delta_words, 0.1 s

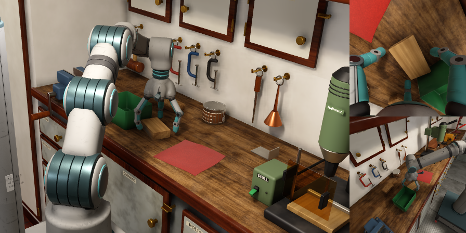R -22 719 1532, 0 100 0, -84 0 54, 129, tips 0 -75 179, 64 38 179, -64 37 179. Camera 758, 2 41 91, 100 -5 0

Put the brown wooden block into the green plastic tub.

R down 7 tipaway 0 open 1t500500500i501499500m500500500
